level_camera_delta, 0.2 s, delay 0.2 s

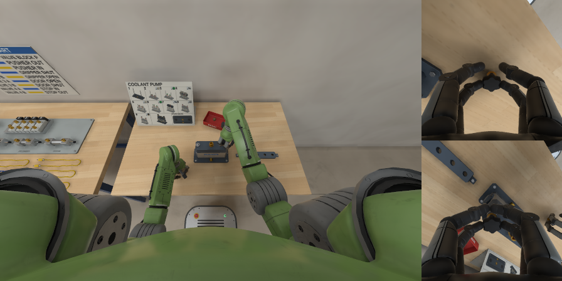R 91 656 361, 0 100 0, -71 0 -70, 0, tips 18 -10 142, 18 5 140, -18 23 146, -18 -23 146. L -181 814 252, 0 100 0, -76 0 -65, 22, tips 19 19 146, 18 -19 146, -18 -22 147, -18 22 147. Base. Head 0 60. Camera 847, 0 87 50, 100 0 0

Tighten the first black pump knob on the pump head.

R491500495500563501500t500501500i500499500m500479492r500520493 L500500500500500500501t500500500i500500500m500538480r500462480 B500500500 E500500
